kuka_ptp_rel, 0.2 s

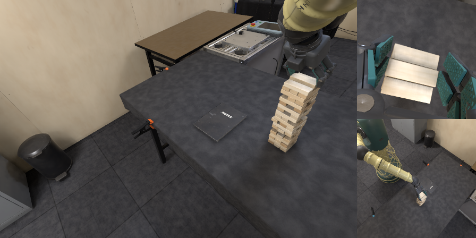R joints 118 14 33 71 104 35 58, 1055 -158 315, 57 -5 -82, -10 -100 0, 74. Torso joints 705. Camera 483 -310 648, 39 61 -69, 76 -64 -14

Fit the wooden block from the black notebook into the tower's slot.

PTP_REL {A1 -0.08, A2 0.00, A3 -0.19, A4 0.19, A5 -0.28, A6 -0.28, A7 0.37}
GRIP(69.8)
